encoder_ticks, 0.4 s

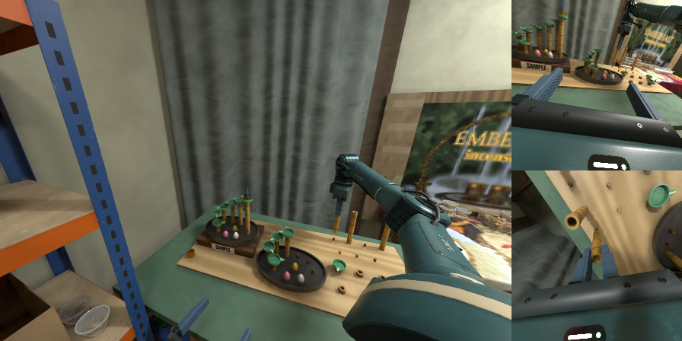R joints 73 75 -54 44 -107 100 -51, 379 -707 155, 0 0 -100, -29 96 0, 17. L joints 27 22 -73 111 155 7 57, 344 -156 111, 33 -94 7, -94 -34 0, 110. Torso joints 358. Base. Head -38 18. Camera 103 -57 530, 75 -58 -31, -61 -79 0
2874,2905,1438,2552,830,3186,1469,17,2361,2297,1219,3315,3813,2123,2701,110,358,0,0,2048,1617,2252

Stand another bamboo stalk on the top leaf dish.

2846,2959,1454,2751,889,3232,1620,14,2361,2297,1218,3315,3813,2123,2701,110,358,0,0,2048,1617,2252
